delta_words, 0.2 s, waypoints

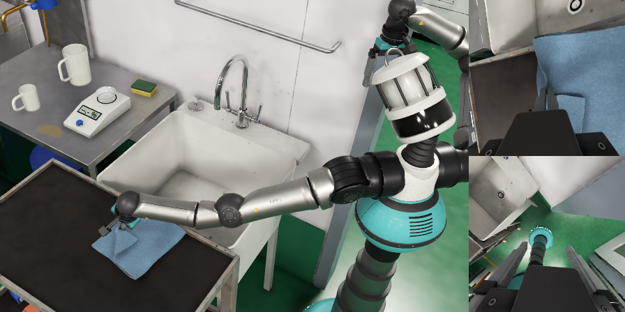R 464 785 1190, 0 100 0, 97 0 24, 80. L -290 1169 934, -25 88 40, 78 43 -46, 3. Camera 2072, 3 68 73, 100 -4 0

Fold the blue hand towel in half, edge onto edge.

R right 0 L right 1 down 2 away 1 ccw 4 tipleft 2 close 3
